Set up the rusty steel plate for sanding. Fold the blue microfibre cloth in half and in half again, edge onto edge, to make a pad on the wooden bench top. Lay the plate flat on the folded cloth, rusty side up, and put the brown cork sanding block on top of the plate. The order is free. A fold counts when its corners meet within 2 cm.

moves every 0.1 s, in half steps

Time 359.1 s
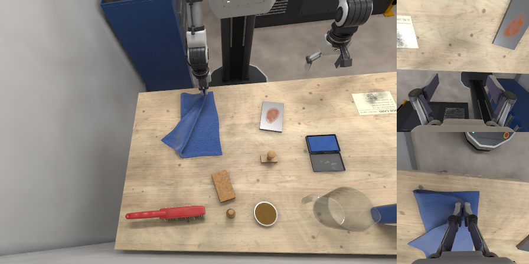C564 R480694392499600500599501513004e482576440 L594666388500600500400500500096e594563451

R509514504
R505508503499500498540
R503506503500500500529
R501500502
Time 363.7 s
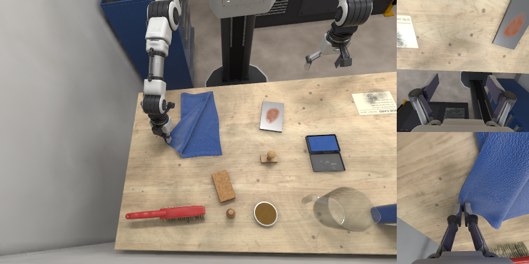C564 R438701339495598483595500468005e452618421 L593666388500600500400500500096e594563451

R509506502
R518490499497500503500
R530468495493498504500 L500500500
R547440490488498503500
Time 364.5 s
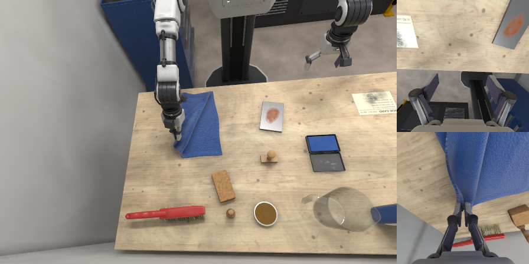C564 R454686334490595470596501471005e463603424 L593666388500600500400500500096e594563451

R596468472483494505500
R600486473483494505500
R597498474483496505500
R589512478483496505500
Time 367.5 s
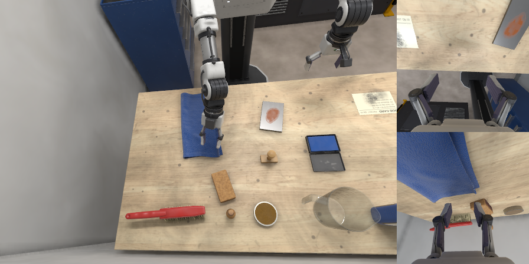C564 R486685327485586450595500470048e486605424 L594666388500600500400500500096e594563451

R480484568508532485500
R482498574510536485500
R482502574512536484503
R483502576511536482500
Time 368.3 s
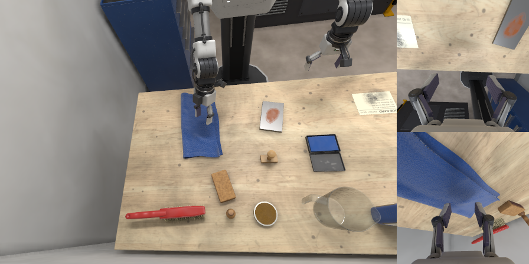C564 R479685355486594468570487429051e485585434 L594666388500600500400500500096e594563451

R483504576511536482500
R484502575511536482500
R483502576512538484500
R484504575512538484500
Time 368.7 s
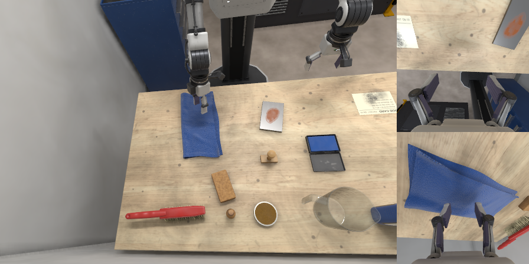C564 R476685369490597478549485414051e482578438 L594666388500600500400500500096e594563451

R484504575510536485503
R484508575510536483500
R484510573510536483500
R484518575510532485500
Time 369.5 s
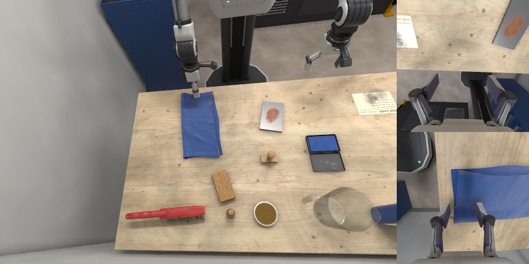C564 R471691393501599489511489401054e471571444 L593666388500600500400500500096e594563451

hold
hold
hold
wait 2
R501498502
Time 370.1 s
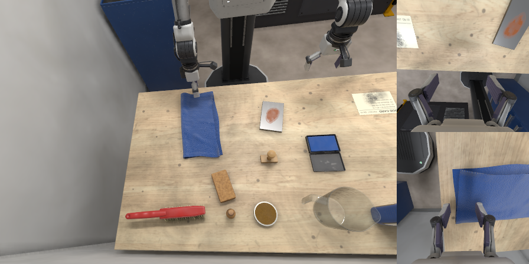C564 R471691394501599490511490401054e470571443 L594666388500600500400500500096e594563451

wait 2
R501518502
R500536500
R500550500
R500548500
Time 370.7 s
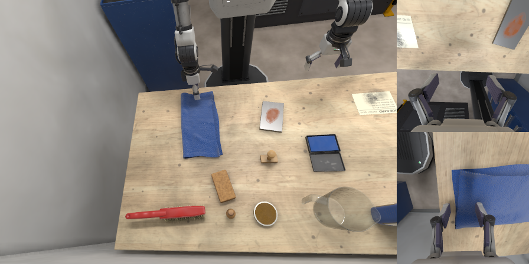C564 R471697393501599490511490401054e470575440 L594666388500600500400500500096e594563451

R501540502
R501528502498500501487
R501514498
R502510491498500501474
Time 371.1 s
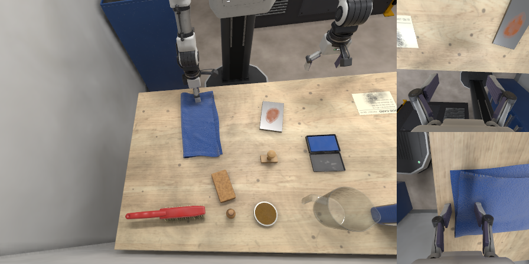C564 R471702394501599490511490401042e471578437 L594666389500600500400500500096e594563451

R501512483
R501512481500500500490
R501512483500500500490
R500510487500500500490
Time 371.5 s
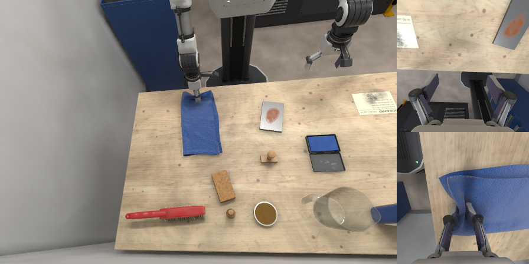C564 R471702390501599489511489401019e471580436 L594666388500600500400500500096e594564451

R500508487500500500490
R501508489500500500493
R501510489500500500494
R500506492
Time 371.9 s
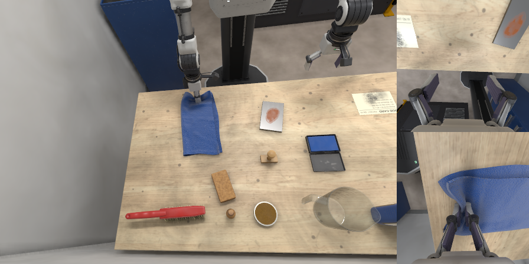C564 R471701388501599489511489401008e471580436 L594666388500600500400500500096e594564451

R500488485499500498500
R500466473498500499500
R504440455496500499500
R507422444494500500500
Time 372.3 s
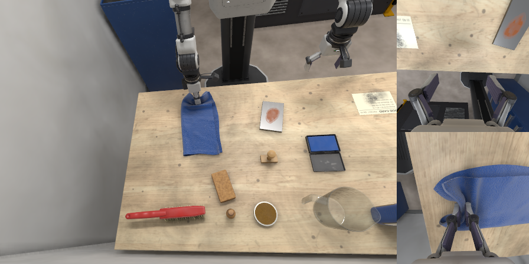C564 R472696383501599488511487401008e471578437 L593666388500600500400500500096e594564451

R509420431491500498500
R508432421491500498500
R509448408491500498500
R507464402491500498500
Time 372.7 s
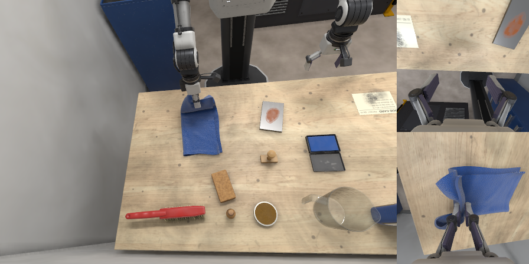C564 R473682367502598483511482402008e472578438 L594666388500600500400500500096e594563451

R508482398489500499500
R508496400489500499500
R509512410489500499500
R508522421489500499500
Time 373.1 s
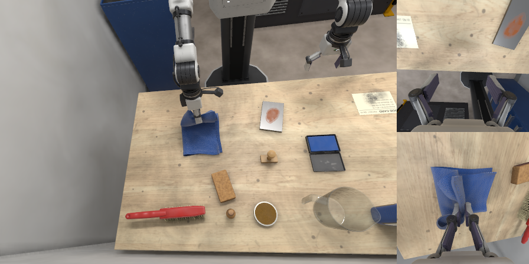C564 R475681348503597478511478403008e473589430 L594666388500600500400500500096e594563451

R506524442
R503520462494500500500
R501510483
R501504496
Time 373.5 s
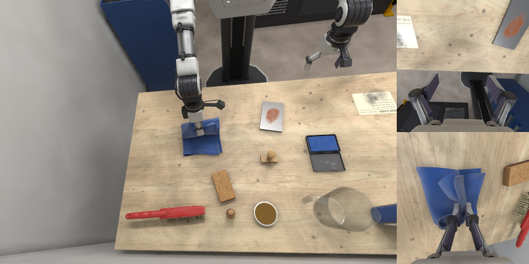C564 R476685339503597475511475404008e473599425 L594666388500600500400500500096e594563451

R501498502
hold
R501498502498500501500
R500500500
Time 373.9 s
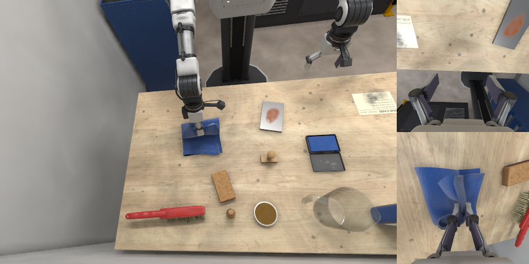C564 R476685338503597474511474404008e473599425 L594666388500600500400500500096e594563451

R500512492
R500524479498500499500
R500534471
R501534466496500499500
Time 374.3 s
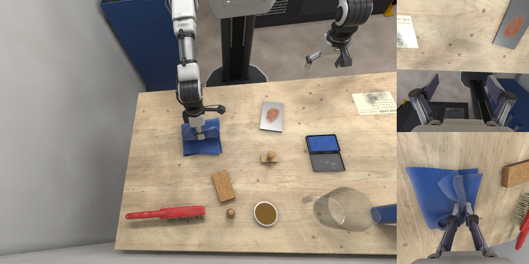C564 R476688335503596474511473404008e473606422 L594666388500600500400500500096e594563451

R500530473
R501520481498500501516
R500512492
R501508498498500501538
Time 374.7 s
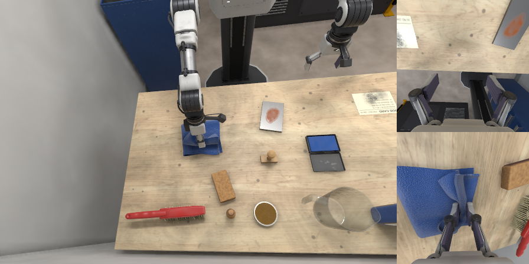C564 R476694330503596473511473404024e473615420 L594666388500600500400500500096e594563451

R501506502
R501502502
R500482506
R499460511498500501510
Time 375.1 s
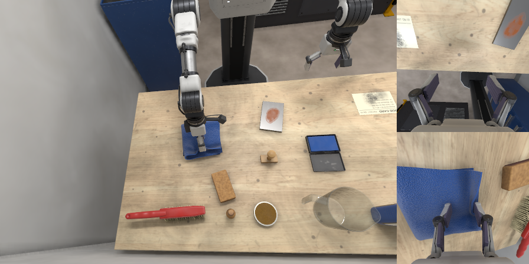C564 R476694329503596473511473404048e473616420 L594666388500600500400500500096e594563451

R500432508
R504420499494502502527
R506426479490502501500
R509444466486500502527
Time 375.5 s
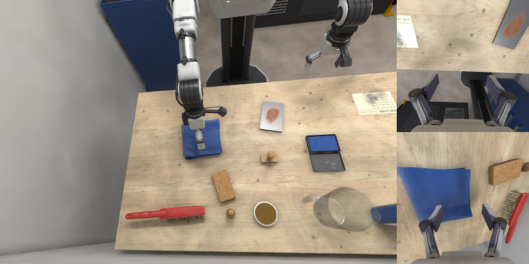C564 R477680328502595469510469406086e474607422 L594666388500600500400500500096e594563451

R507466467488500503500
R505480476490500503500
R501488489
hold
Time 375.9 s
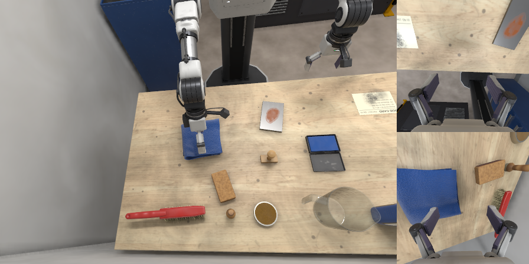C564 R478676322501593463511463408096e475610421 L594666388500600500400500500096e594563451

hold
hold
hold
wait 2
R500500506
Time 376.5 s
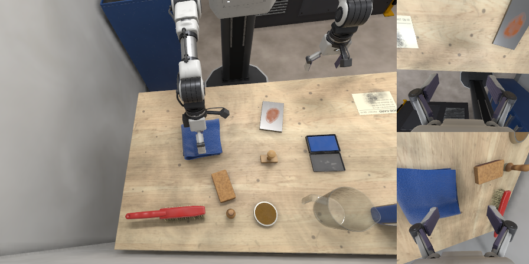C564 R478675322501593463511463408096e474610421 L594666388500600500400500500096e594563451

hold
hold
hold
L480510489500502500500
L462520476500506500500
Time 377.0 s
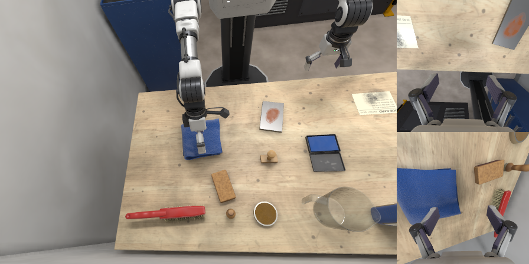C564 R478676323501593463511463408096e474610421 L593667387500600500400500501096e593564451

L438534458500510500500
L425542449498512501500
L415548444498514501500
L413548444498514501500
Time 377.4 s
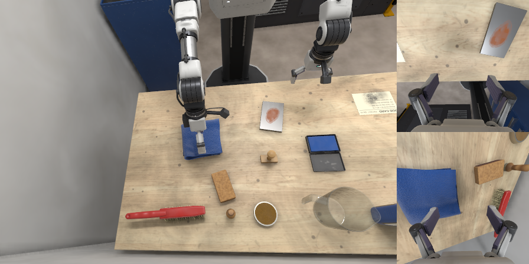C564 R478676322501593463511463408096e474610421 L579674378501600500400501508096e580573442

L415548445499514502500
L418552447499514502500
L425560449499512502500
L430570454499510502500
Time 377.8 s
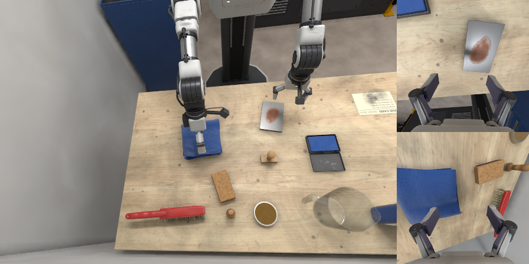C564 R478676323501593463511463408096e475610421 L563685367501600501401501517096e570588434

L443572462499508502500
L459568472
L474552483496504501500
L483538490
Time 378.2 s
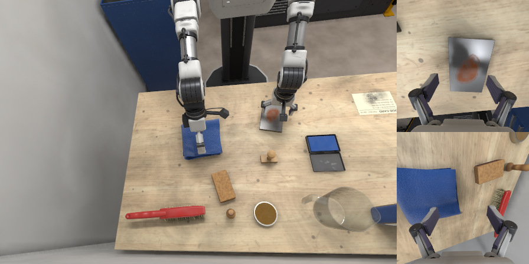C564 R478676322501593463511463408096e474610421 L554698360500600501402500521096e567603427

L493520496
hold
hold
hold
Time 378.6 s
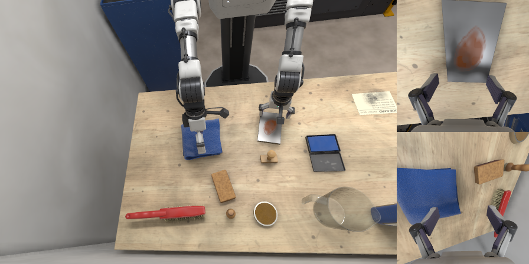C564 R478676322501593463511463408096e474610421 L553700359500600500402500521096e566605427

L501498504
hold
L496498495496500501500
L489496478490500503500
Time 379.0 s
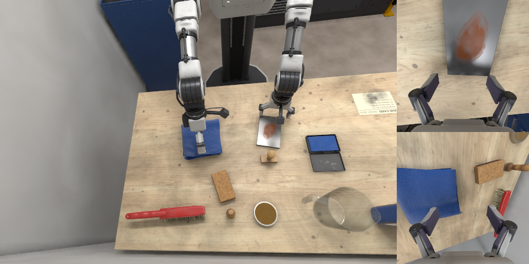C564 R478676322501593463511463408096e474610421 L553700359500600499402500521096e566605427

L483496461485500504500
L478496454481502506500
L481496456480502504500
L484496467482500503500
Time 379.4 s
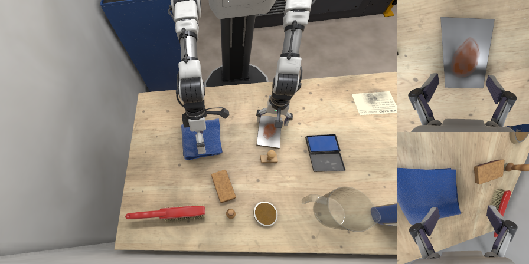C564 R478676322501593463511463408096e474610421 L549700350497599488402500522096e566608426

L490496480488500503500
hold
hold
hold
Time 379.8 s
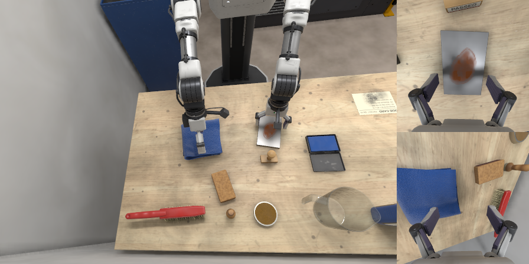C564 R478676322501593463511463408096e474610421 L548700347496599484402500522096e566609425

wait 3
L504498505
hold
L502496506
hold
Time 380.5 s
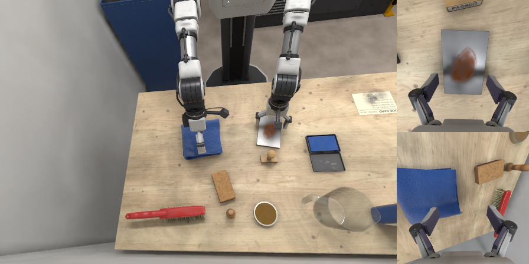C564 R478676322501593463511463408096e474610421 L548700348496599484402500522096e566609426

hold
hold
L497500490
L494500479498498499500
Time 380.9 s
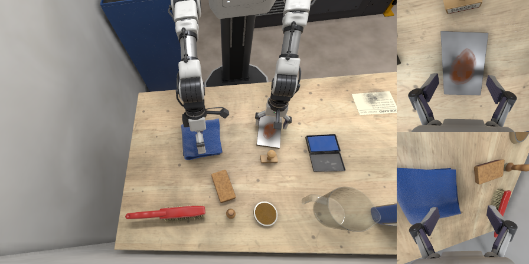C564 R478676323501593463511463408096e474610421 L547700346496599483402500522096e566609425

L495502474
L494500479
L497500490
hold
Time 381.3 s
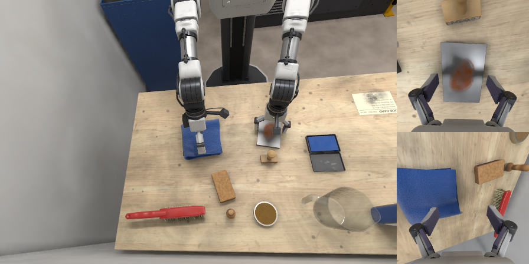C564 R478676322501593463511463408096e474610421 L546700342497598483402500521096e566616423

hold
hold
hold
L503510503
L503520503
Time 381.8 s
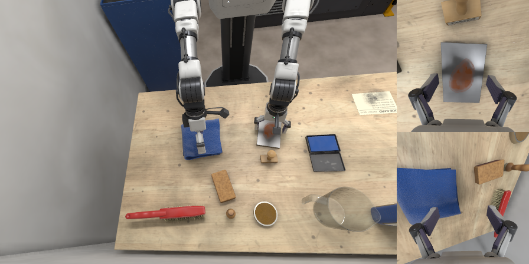C564 R478676322501593463511463408096e474610421 L546700342497598483402500521096e566616423

L504526505
L502522506
L502514506502500499500
hold
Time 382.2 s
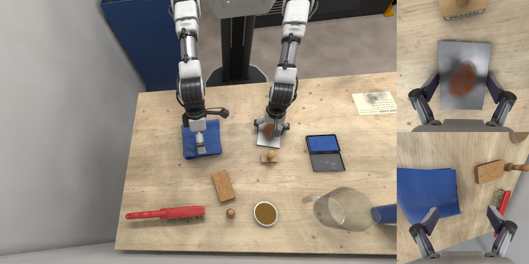C564 R478676322501593463511463408096e474610421 L546705342497599483402500521096e566620423

hold
L501498504499500502478
hold
L501498504500500500500
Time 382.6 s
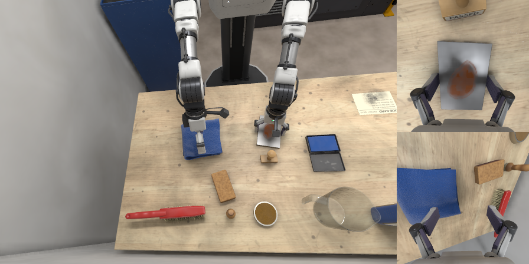C564 R478676323501593463511463408096e474610421 L546705342496598483402500521090e567619423

hold
L501498504
L501484504
L501466504
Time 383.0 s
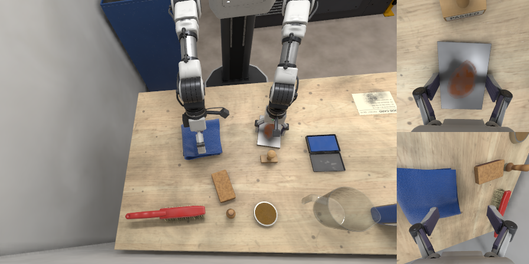C564 R478676322501593463511463408096e474610421 L547705342496599483402500521090e567619423

L501444504
R501494510498500501500 L502432506
L500432508
L500448508
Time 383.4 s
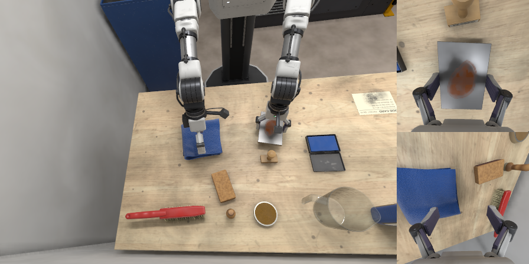C564 R478676322501593462511463408096e475608422 L546696342497599484402500521090e566613424

R502498506
L501488504
hold
hold
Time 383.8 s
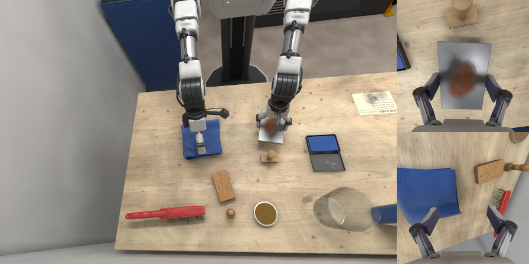C564 R478676322501593463511463408096e475609421 L546693342497599484402500521090e566612425

hold
hold
hold
L502490508
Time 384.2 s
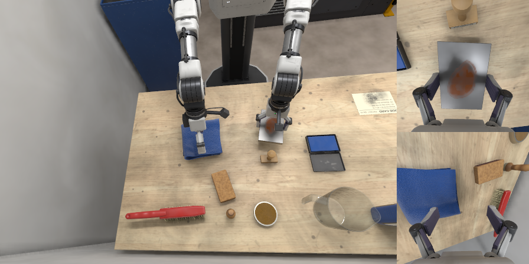C564 R478676322501593462511463408096e475609422 L546693342497599484402500521090e566612425

hold
L502488508
hold
hold
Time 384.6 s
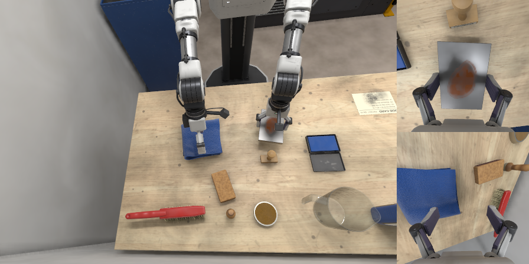C564 R478676322501593462511463408096e475609421 L546693343497599484402500521090e566611425

hold
L498490507498508501500
L496490509498518501500
L493490512500530500500
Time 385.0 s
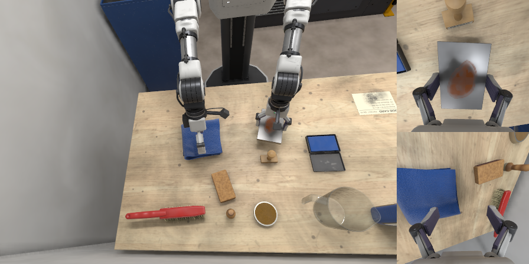C564 R478676322501593462511463408096e475609421 L546693343495598483404500529090e566610425

L494488514500536500500
L492490515500538500500
L492490515498538501500
L492492515500538500500
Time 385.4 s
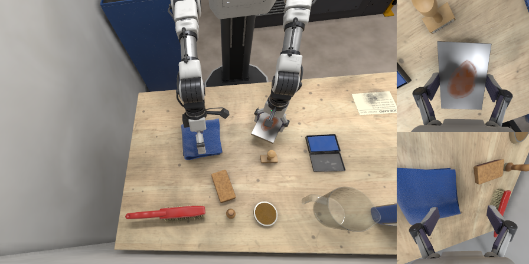C564 R478676322501593462511463408096e475609421 L544693345491598485415500553090e566609425

L492490515500538500500
L492490515501538502500
L492490515501538502500
L494492514500538500500
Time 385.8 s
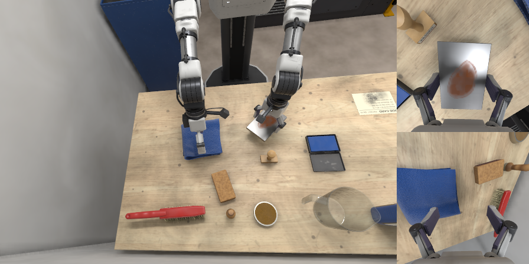C564 R478676322501593462511463408096e475609421 L542693347487599489432500573090e566609425

L493492512500538500500
L493492512500538500500
L493492512498538501500
L496494514498540501500
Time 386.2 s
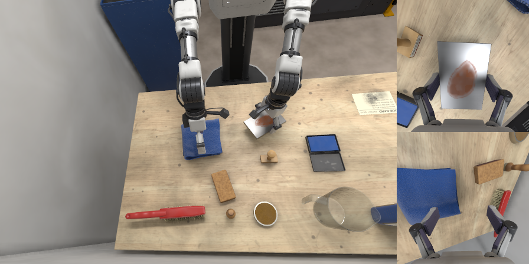C564 R478676322501593462511463408096e475609421 L540693348485599492454500589090e566610425

L496494514500538500500
L495494512500538500500
L495494510500538500500
L497494511501538502500
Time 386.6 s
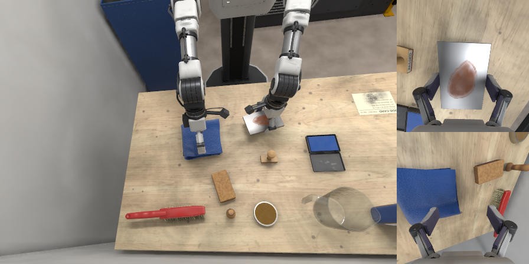C564 R478676322501593462511463408096e475609421 L539694349484599497479500598090e566612424

L497496511501538502500
L494504514498530501500
L490514517498524501500
L490528517
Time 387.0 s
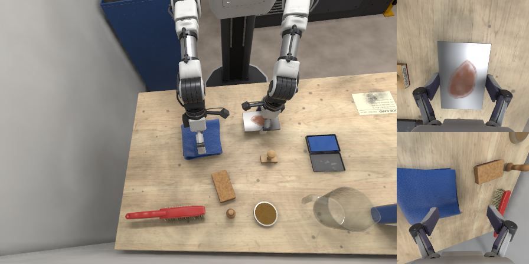C564 R478676322501593462511463408096e475609421 L537697351483598500499500600090e566615424

L495534512
L498534509500500500500
L502522506
L502508506
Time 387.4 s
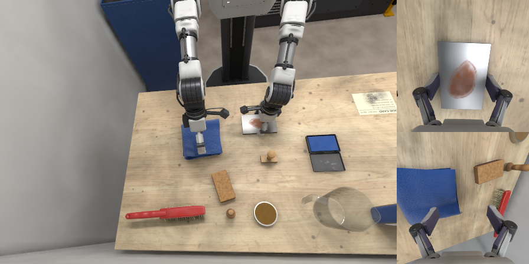C564 R478676322501593462511463408096e475609421 L536705351483598500500500600090e565620423

hold
hold
hold
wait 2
L502492506500502500505
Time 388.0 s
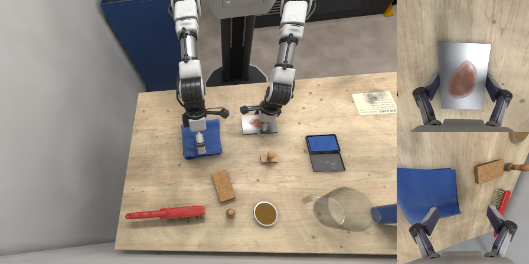C564 R478676322501593462511463408096e475609421 L536705352483598500500500600090e565620423

L502498506500502500510
L502496506
L502496506
L503474503
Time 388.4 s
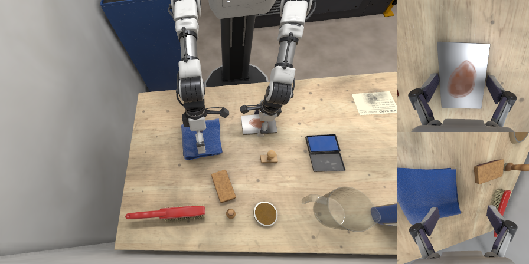C564 R478676323501593462511463408096e475609421 L536704352483598500500500600096e565620423

L506450507
L516426512500496500500
R505496509 L531416520501492498500
R522500519505500494500 L555418530503486495500
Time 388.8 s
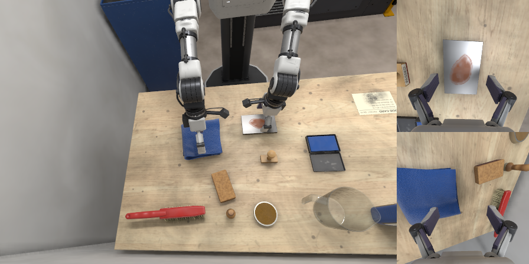C564 R478676323501593462511463408096e475609421 L539692353483599500498500600096e566609425

R546506528509500489500 L576426540502482493500
R574512539513500482500 L588432545502480493500
R591516548517502478500 L590434545502480493500
R599516553520502475500 L589434543504480493500
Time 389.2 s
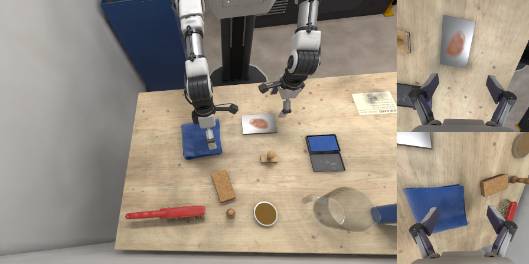C564 R490678329510595470507469405096e479607422 L554679360487599498485500599096e571590432

R601518554521500473500 L590434545504480493500
R601516552521500473500 L589436543504480493500
R601518554521500473500 L588436543504478491500
R599518553521500473500 L588436543504478491500
